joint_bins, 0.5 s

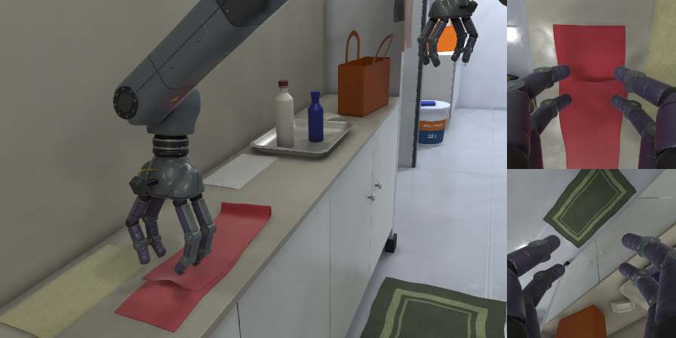R joints 96 30 -83 97 96 -99 -23, 644 -40 1123, 0 0 -100, 0 100 0, 79, tips 22 -49 176, 22 49 176, -22 49 176, -22 -49 176. L joints 14 118 -71 77 -56 52 2, 249 844 913, -15 16 -98, 71 71 1, 55, tips 22 38 176, 22 -37 177, -22 -38 176, -22 38 176. Torso joints 676. Camera -434 884 1320, 89 -27 -36, -31 -95 -7

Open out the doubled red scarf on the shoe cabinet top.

128 128 128 128 128 128 128 135 128 128 128 128 128 128 128 128 128 128 128 128 125 127 131 128 125 128 132 93 128 128 128 128 128 128 128 128 128 128 128 128 128
